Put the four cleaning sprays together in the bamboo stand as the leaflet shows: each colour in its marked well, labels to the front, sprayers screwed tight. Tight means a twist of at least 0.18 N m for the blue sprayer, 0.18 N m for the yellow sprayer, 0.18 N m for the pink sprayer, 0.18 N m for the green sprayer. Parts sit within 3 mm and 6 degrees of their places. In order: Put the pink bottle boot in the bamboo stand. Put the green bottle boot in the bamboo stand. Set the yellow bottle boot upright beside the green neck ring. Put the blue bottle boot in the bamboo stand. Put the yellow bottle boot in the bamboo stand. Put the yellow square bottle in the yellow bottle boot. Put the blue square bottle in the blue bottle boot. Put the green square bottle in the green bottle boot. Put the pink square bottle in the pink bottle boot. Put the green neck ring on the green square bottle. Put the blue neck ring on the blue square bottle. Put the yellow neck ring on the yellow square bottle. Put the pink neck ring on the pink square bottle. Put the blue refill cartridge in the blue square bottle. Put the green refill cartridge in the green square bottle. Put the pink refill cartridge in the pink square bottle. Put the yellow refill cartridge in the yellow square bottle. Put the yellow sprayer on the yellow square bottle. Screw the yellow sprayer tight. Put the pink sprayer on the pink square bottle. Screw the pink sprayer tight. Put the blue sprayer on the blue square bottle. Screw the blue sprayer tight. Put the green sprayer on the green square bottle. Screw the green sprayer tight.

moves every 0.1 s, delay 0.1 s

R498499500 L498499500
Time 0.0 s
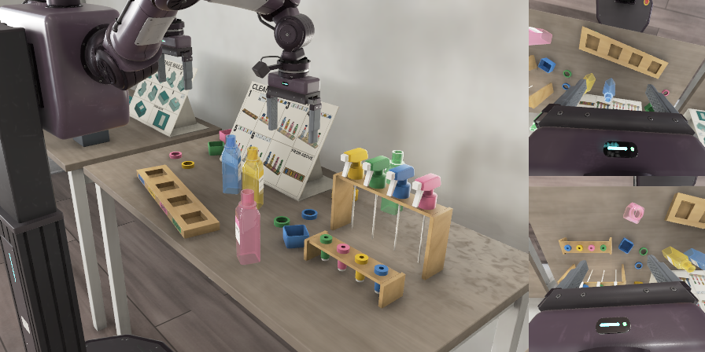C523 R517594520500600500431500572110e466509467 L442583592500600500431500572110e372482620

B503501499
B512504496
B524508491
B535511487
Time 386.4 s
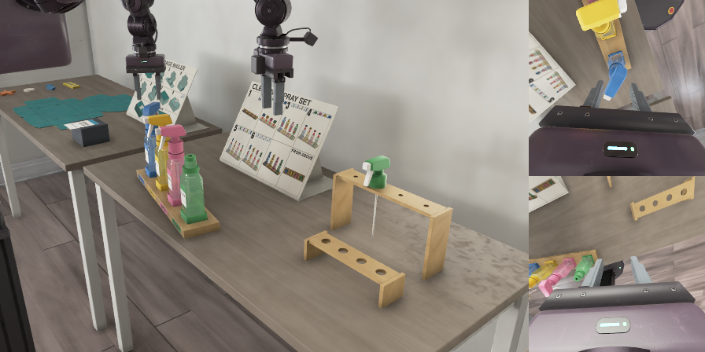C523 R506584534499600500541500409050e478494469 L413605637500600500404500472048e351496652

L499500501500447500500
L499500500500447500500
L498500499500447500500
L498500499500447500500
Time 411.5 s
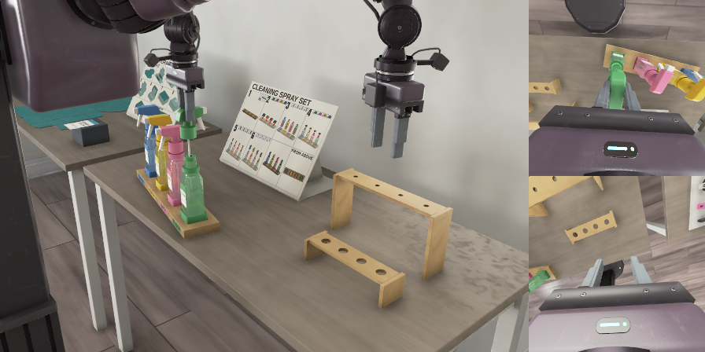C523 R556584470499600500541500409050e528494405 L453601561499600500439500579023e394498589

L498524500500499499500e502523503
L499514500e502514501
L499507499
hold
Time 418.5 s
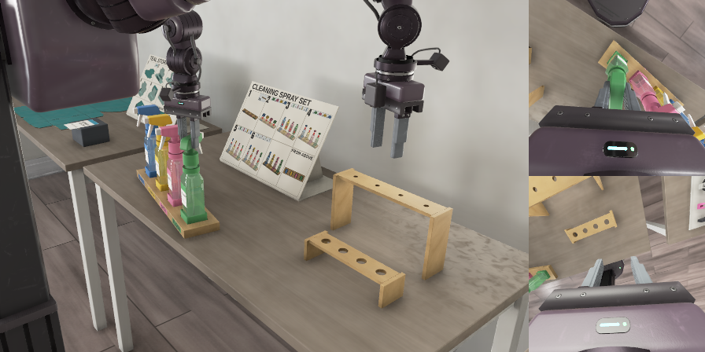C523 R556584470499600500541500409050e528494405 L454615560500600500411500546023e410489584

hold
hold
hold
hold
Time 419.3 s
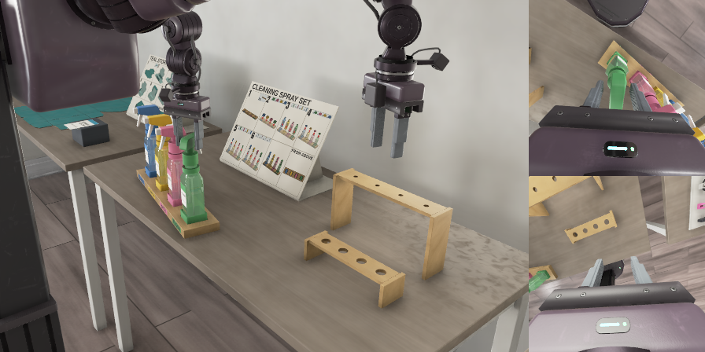C523 R556584469499600500541500409050e528494405 L454615560500600500411500546048e410489584

L497475502499479499500e469511511
L498486501499462500500e472531514
L498497501500451500500e479541512
L498501502500447500500
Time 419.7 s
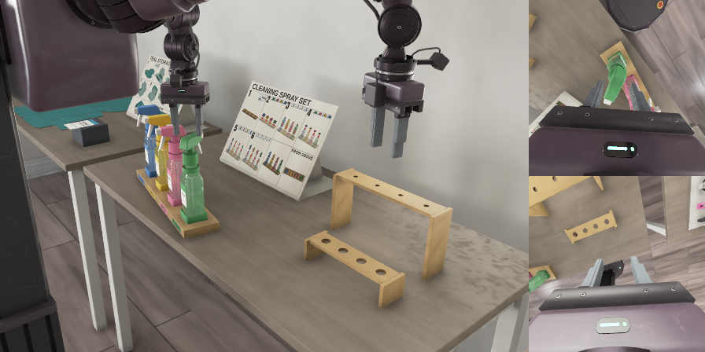C523 R556584469499600500541500409050e528494405 L453607561501600499400501495048e395499589

L499500501500446500500
L500500500500447500500
L499500499500447500500
L499499499500447500500
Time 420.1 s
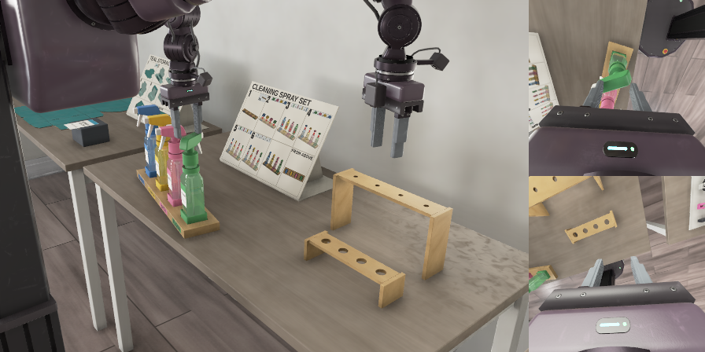C523 R556584469499600500541500409050e528494405 L453608561501600500436501423048e393505590

L498499499500447500500
L498500500500447500500e503504500
L499500500500446500500
L499500500500447500500e503501500
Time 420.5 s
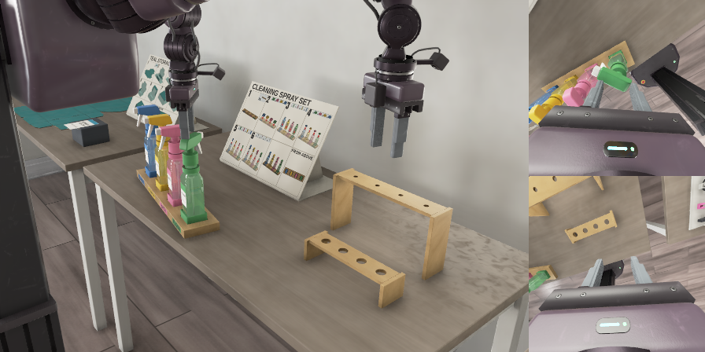C523 R556584470499600500541500409050e528494405 L453607561500600501503501400048e393507591

L498500500500447500500
L499499500500447500500
L498500499500447500500
L498500499500447500500e503505499
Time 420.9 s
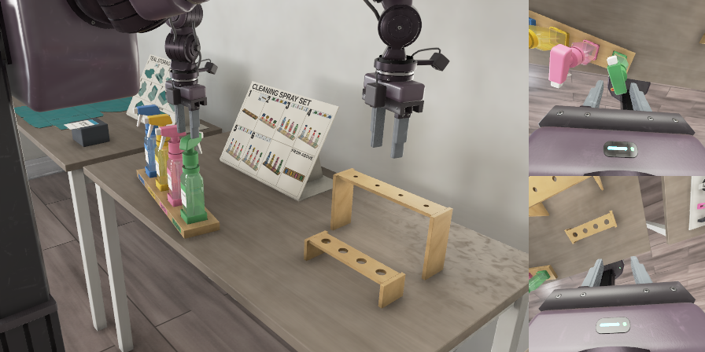C523 R556584469499600500541500409050e528494405 L453608561499600501575501434048e393509591

L498500500500447500500
L499499500500447500500
L499499499500447500500
L499500499500447500500e501505500
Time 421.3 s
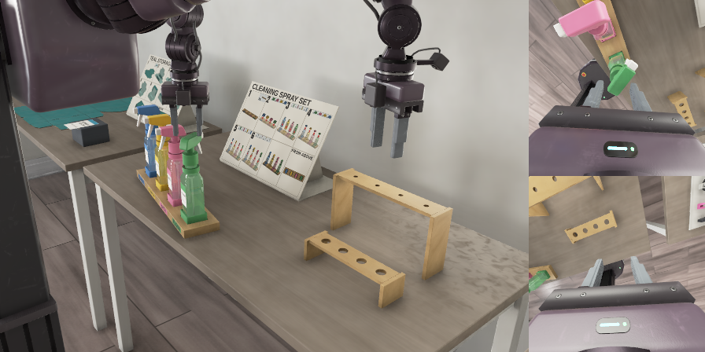C523 R556584469499600500541500409050e528494405 L453608561499600500599501510048e392511591

L499500500500447500500
L499499500500446500500e501501500
L498499499500447500500e503495500
L499499499500447500500
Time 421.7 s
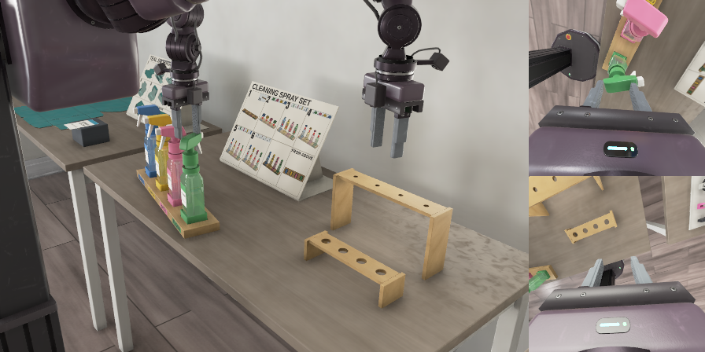C523 R556584470499600500541500409050e528494405 L453608561499600499551501586048e391512591

L499500499500447500500
L499500500500447500500e500504500
L499499500500447500500
L499499500500447500500
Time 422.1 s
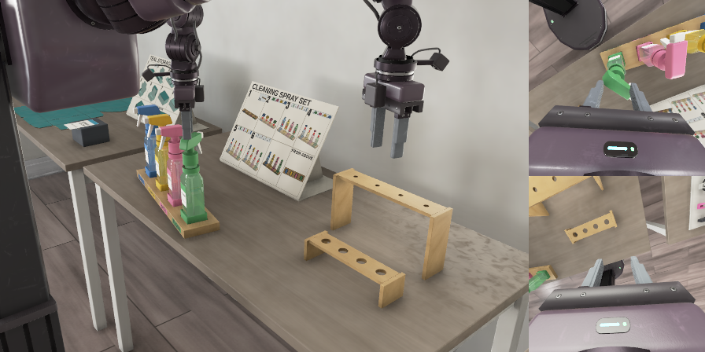C523 R556584469499600500541500409050e528494405 L453608561499600499482501598048e391514591

L498504500500453500500
L499513500500467499500
L499518499500479499500e504507499
L499516499500485500500
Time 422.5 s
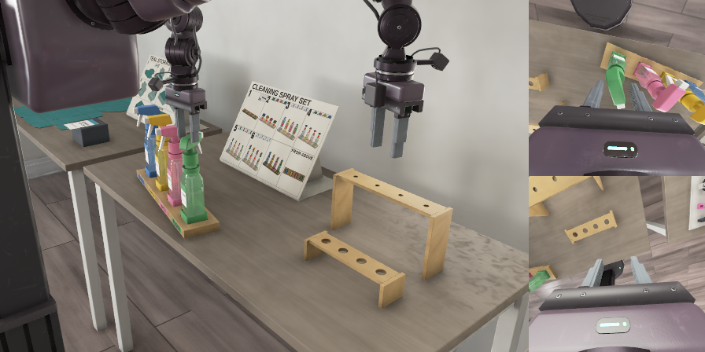C523 R556584470499600500541500409050e528494405 L453613561501600499426501568048e390518591

L499510500500490500500
L499505500
hold
L498499499
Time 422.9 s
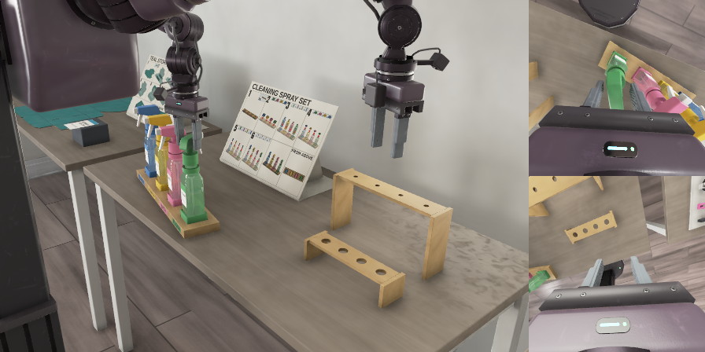C523 R556584470499600500541500409050e528494405 L453616561500600499421501561048e391519590

hold
L499499500500500500460
L499499500500500500460
L499499500500500500460
hold
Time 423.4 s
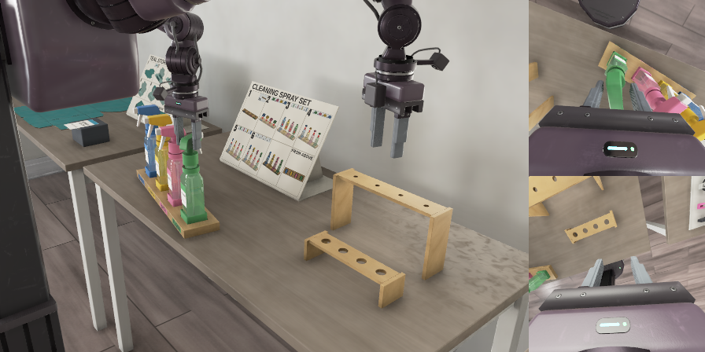C523 R556584470499600500541500409050e528494405 L453615561500600499421501561048e391519590

hold
L499500499500500500460
hold
hold
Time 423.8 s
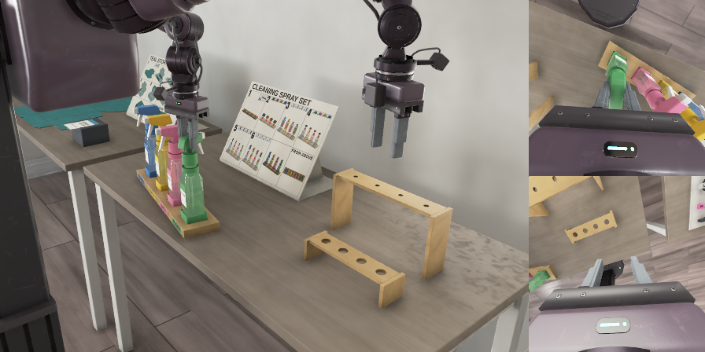C523 R556584469499600500541500409050e528494405 L453615561500600499421501561023e391519590

L498500500499510500500
L498500500499531500500
L498500499500546500500
L498500499500552500500e507494500
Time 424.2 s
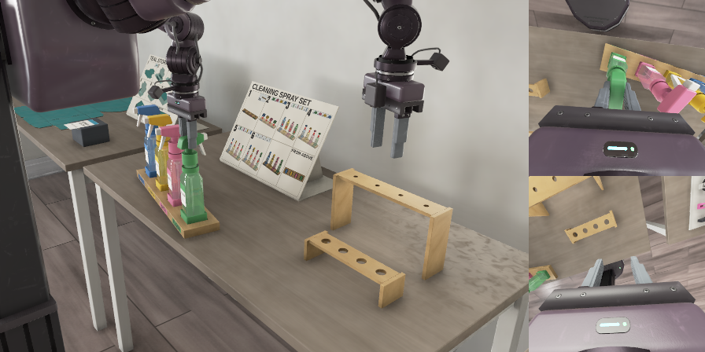C523 R556584469499600500541500409050e528494405 L453615561500600499443501582023e391519590

L498500499500553500500
L498500499499552501500
L498500500500552501500e508492500
L497500500500552501500
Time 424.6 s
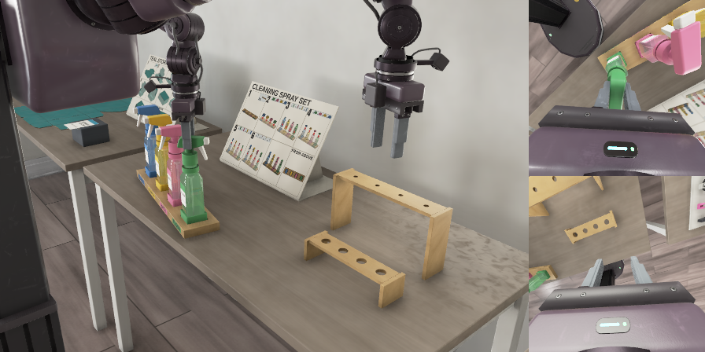C523 R556584469499600500541500409050e528494405 L453615561500600499521501598023e392516591

L497500500500552501500
L498500500500552501500e510492499
L498500500500552501500
L498500500500552501500
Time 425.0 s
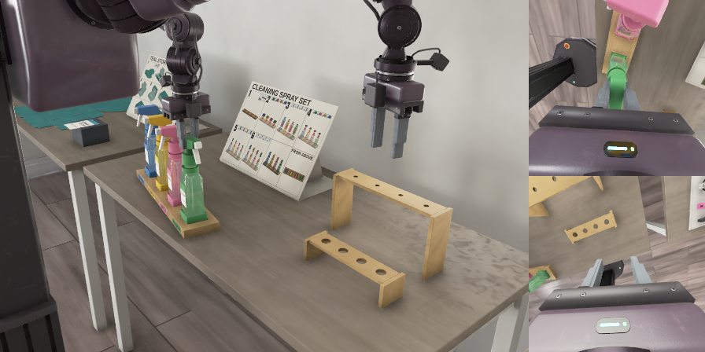C523 R556584469499600500541500409050e528494405 L453616561500600500590500544023e395512591

L497500500501552501500
L497500500501552501500e509492499
L498500501501553501500
L498500501501552501500e511489498
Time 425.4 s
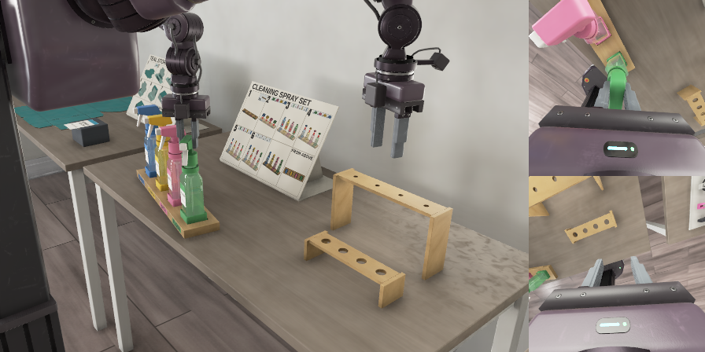C523 R556584469499600500541500409050e528493405 L453616561500600501594500465023e396509590

L498500501501552501500e509494498
L498500501501553501500e505502499
L498500501501552501500
L498500501501552500500e504501499
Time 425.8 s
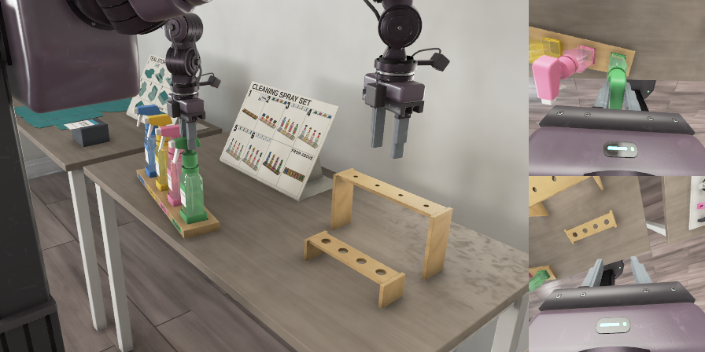C523 R556584469499600500541500409050e528494405 L453616561500600500549500413023e397507590

L498500501501552500500e501503500
L499500500501552500500
L499500500501552500500e502502500
L499500500501553500500
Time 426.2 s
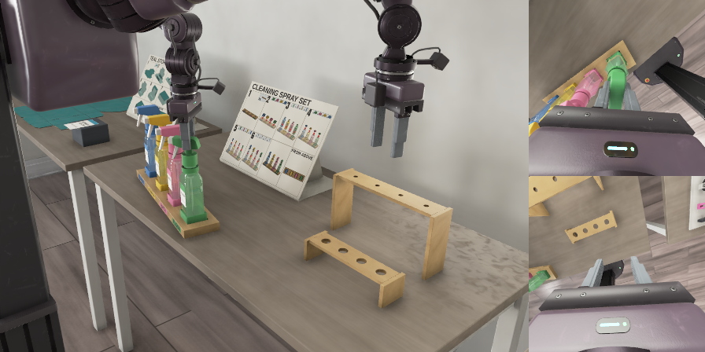C523 R556584469499600500541500409050e528494405 L453616561501600500471500404023e397507590

L499500501501552499500
L499500500501552499500e500503500
L499500500501552499500
L499500500500552499500
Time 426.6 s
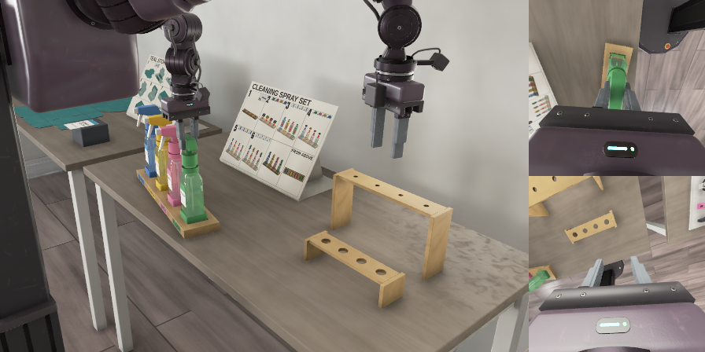C523 R556584469499600500541500409050e528494405 L453616561501600500407501464023e396508590

L499500500500545499500
L499500500500531499500
L499500499500521499500
L500500499500517499500
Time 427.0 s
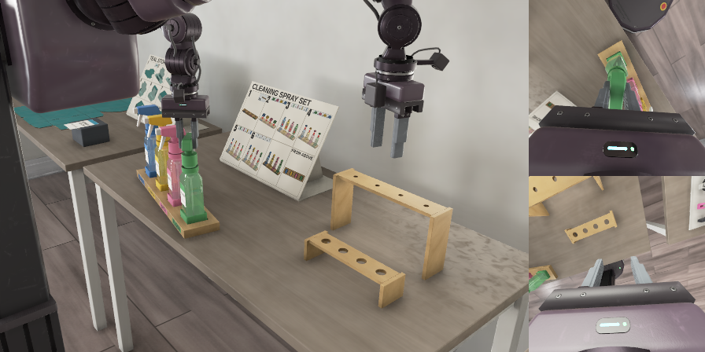C523 R556584469499600500541500409050e528494405 L453616561501600499401501516023e397506590

L500500499500516499500e508490498
L500500498500516499500e518477494
L500500498500515499500e528463488
L499500500500509500500e522471489
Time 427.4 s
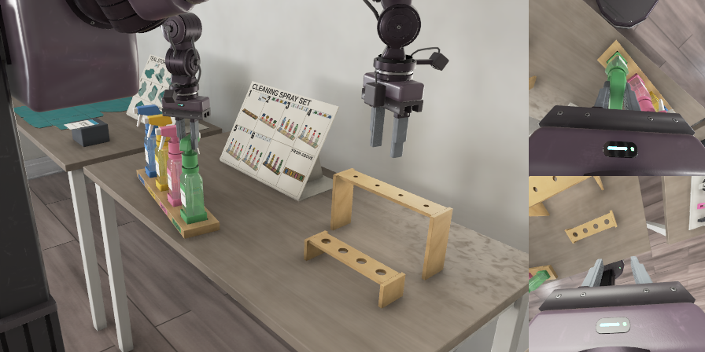C523 R556584470499600500541500409050e528494405 L453616561501600499407501537023e401500589

hold
hold
hold
hold
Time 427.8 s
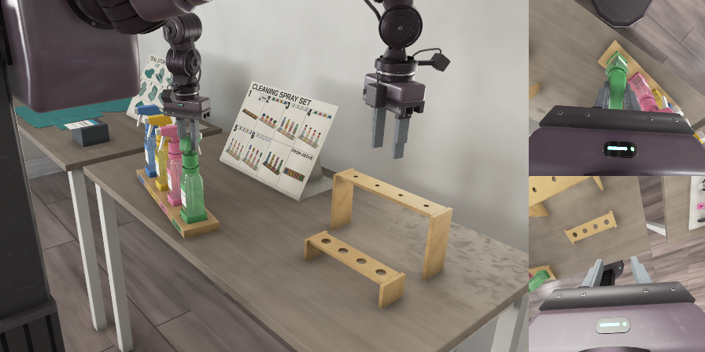C523 R556584469499600500541500409050e528494405 L453616561500600499409501541023e406493586

hold
L498500500500500500525
hold
hold
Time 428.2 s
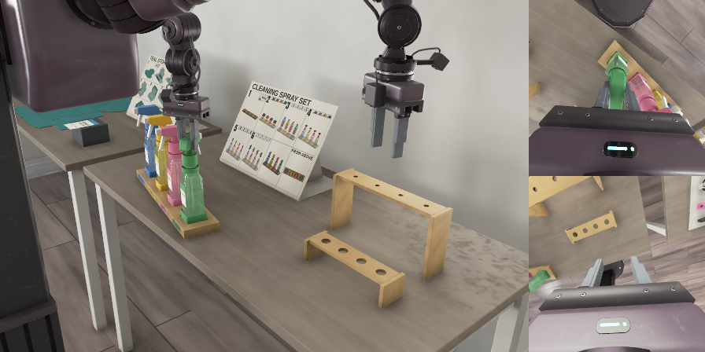C523 R556584469499600500541500409050e528494405 L453616561501600499409501541023e406493586

hold
hold
hold
L499499500
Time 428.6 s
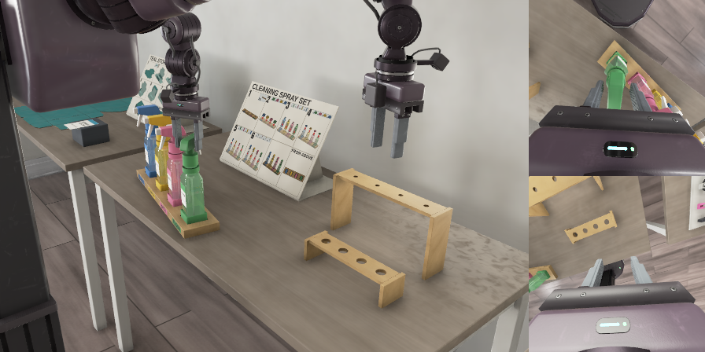C523 R556584469499600500541500409050e528494405 L453616561501600499409501541048e406493586

L499490499500496500500e495500501
L500476499501489500500e485502504
L500476499501475500500e479514508
L498489499500459500500e481526509
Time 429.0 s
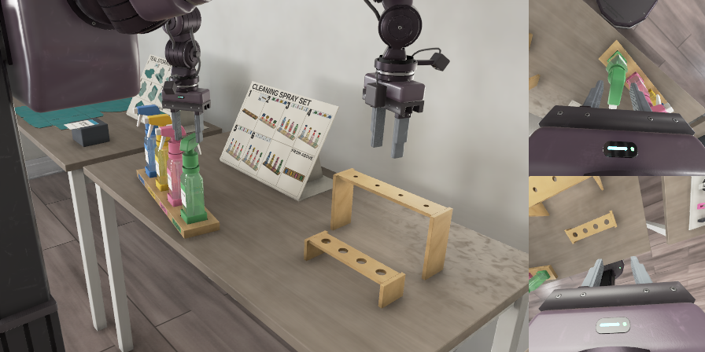C523 R556584469499600500541500409050e528494405 L454610561501600500404501529048e402493587

L497499500500449500500e489528506
L499500501500447500500
L499500500500447500500
L499500500500447500500
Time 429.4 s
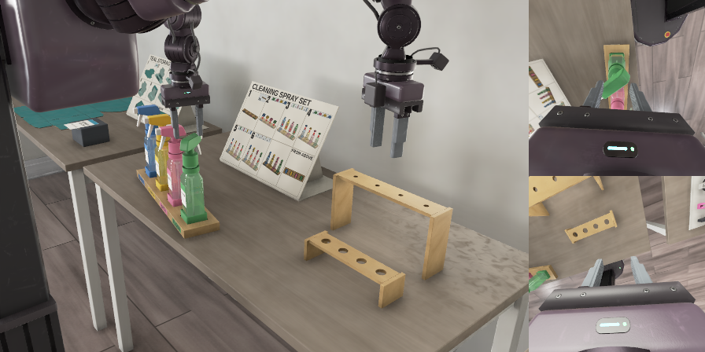C523 R556584470499600500541500409050e528494405 L453608561500600500416500445048e395504590

L499500499500447500500
L498499499500447500500
L499499500500447500500
L499500500500447500500e502503500
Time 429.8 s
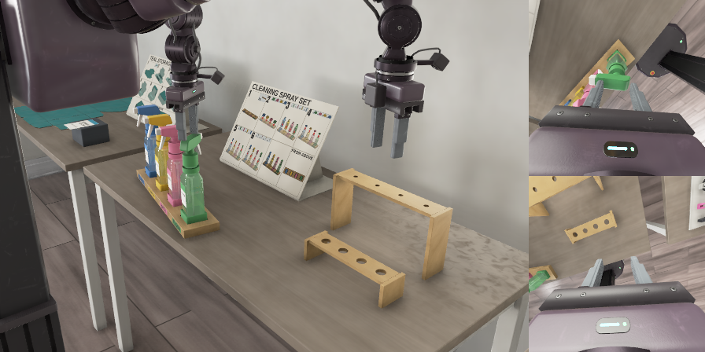C523 R556584469499600500541500409050e528494405 L453608561500600500483500401048e394508591

L499500500500447500500e502500500
L499499499500447500500
L498499499500447500500
Re501500503 L498500500500447500500e500505500
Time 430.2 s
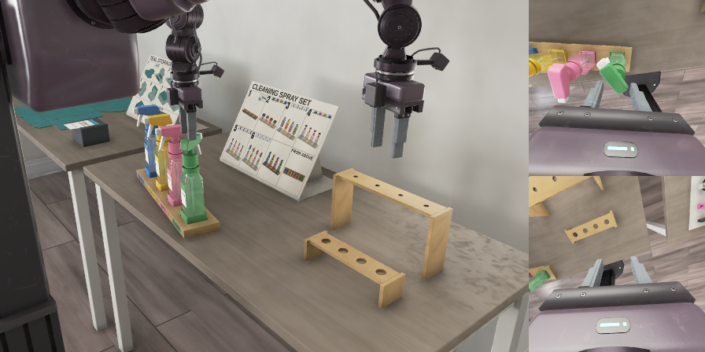C523 R556584470499600500541500409050e528494405 L454608561499600500552500415048e393509591

L499500500500447500500
L499499499500447500500
L498499499500447500500
L498500500500447500500e500504500
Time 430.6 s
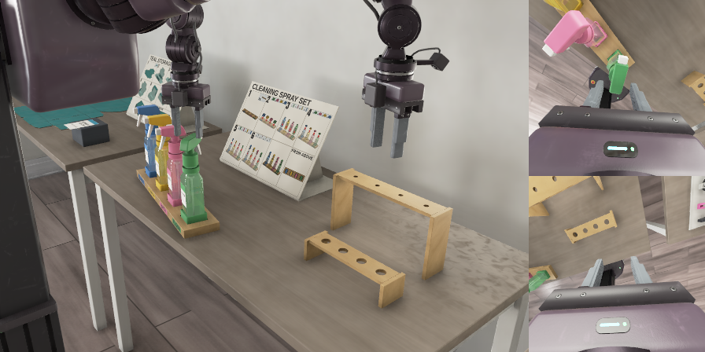C523 R556584469499600500541500409050e528494405 L453608561500600500600500490048e392513591

L499500500500447500500
L499500499500446500500
L499500499500446500500
L499499500500447500500e500504500
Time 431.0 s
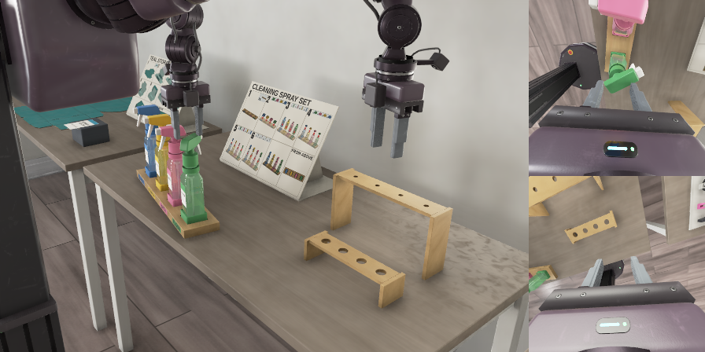C523 R556584469499600500541500409050e528494405 L454608561500600499574500567048e391515591

L498499500500447500500e503495500
L499499500500447500500
L499499500500447500500e502500500
L498500499500447500500
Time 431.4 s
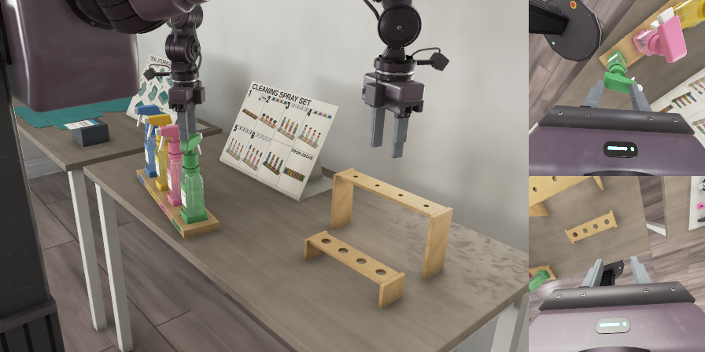C523 R556584469499600500541500409050e528494405 L454608561500600500512500599048e391514591

L499500499500447500500
L499500500499447500500
L499505500500456500500
L499514500500470500500e505506499
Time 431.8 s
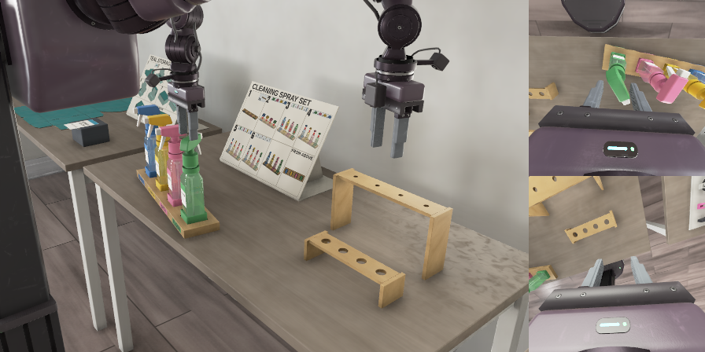C523 R556584469499600500541500409050e528494405 L454609561500600500432500573048e390518591

L499518500500481500500
L499515500500486499500
L498510499500491499500
hold
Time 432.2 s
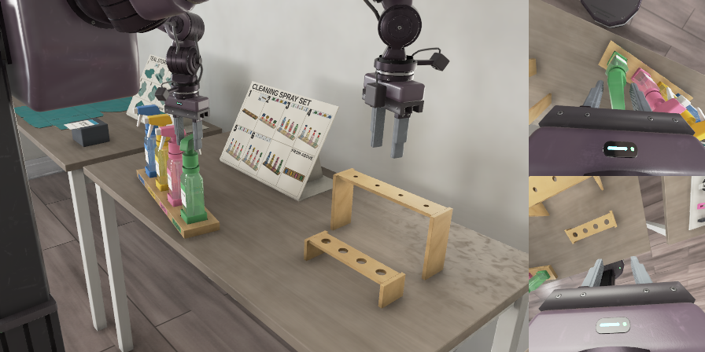C523 R556584470499600500541500409050e528494405 L454616561500600500417500556048e391520590

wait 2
L499499500500500500460
L499499500500500500460
L499500499500500500460
L499500499
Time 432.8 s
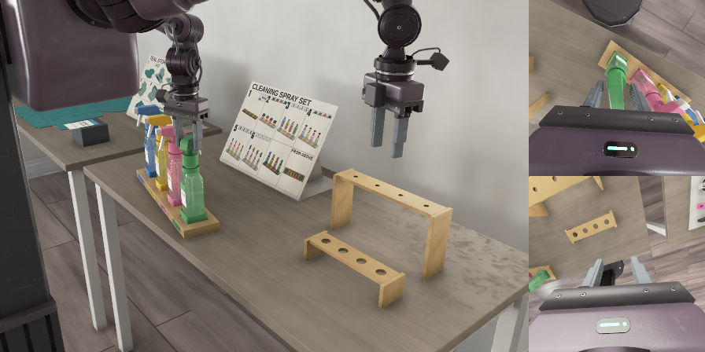C523 R556584469499600500541500409050e528494405 L453616561501600500416500555048e391520590

hold
L499499500500500500460
hold
hold
